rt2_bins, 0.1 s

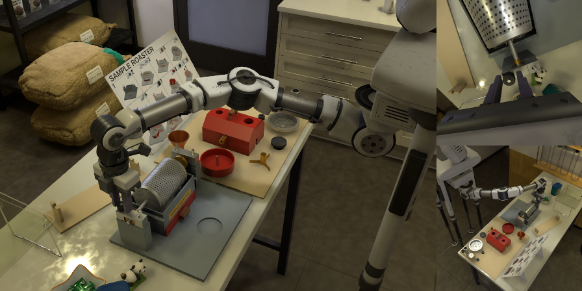R 703 475 146, 0 1 -100, -100 3 0, 31. Base. Camera 73 991 947, 43 -66 -62, -84 -55 0

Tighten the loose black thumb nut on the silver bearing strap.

0 128 128 128 128 128 166 184 128 128 128
